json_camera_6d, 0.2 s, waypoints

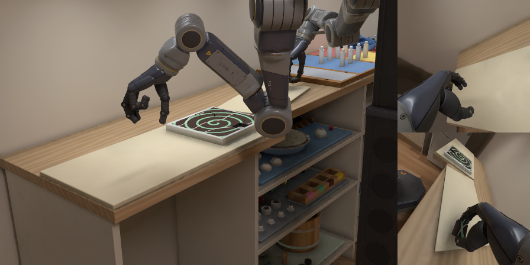R 347 -202 1950, 1 94 33, -83 20 -53, 36, tips 15 21 124, 24 71 126, 7 72 125, -10 43 56, -22 41 51. L -119 -36 1264, 2 94 34, 96 8 -28, 51, tips 15 -13 124, 24 -80 125, 7 -80 125, -10 -40 66, -22 -39 60. Base. Camera 532, -4 -94 -34
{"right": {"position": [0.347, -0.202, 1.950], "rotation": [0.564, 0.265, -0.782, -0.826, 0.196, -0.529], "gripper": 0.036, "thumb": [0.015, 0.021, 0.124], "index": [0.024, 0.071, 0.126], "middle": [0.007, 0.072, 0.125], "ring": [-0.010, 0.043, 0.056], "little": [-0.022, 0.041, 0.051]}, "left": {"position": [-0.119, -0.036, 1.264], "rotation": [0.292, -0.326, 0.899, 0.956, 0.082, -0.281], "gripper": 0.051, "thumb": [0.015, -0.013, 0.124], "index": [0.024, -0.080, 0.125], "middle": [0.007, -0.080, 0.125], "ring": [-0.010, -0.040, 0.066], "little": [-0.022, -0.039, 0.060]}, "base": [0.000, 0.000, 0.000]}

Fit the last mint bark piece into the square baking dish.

{"right": {"position": [0.335, -0.211, 1.923], "rotation": [0.572, 0.261, -0.778, -0.820, 0.198, -0.536], "gripper": 0.021, "thumb": [0.016, 0.030, 0.122], "index": [0.023, 0.067, 0.125], "middle": [0.006, 0.069, 0.124], "ring": [-0.011, 0.043, 0.055], "little": [-0.021, 0.041, 0.052]}, "left": {"position": [-0.119, -0.035, 1.264], "rotation": [0.292, -0.327, 0.899, 0.956, 0.082, -0.281], "gripper": 0.051, "thumb": [0.015, -0.013, 0.124], "index": [0.024, -0.079, 0.125], "middle": [0.007, -0.079, 0.125], "ring": [-0.010, -0.040, 0.066], "little": [-0.022, -0.040, 0.059]}, "base": [0.000, 0.000, 0.000]}
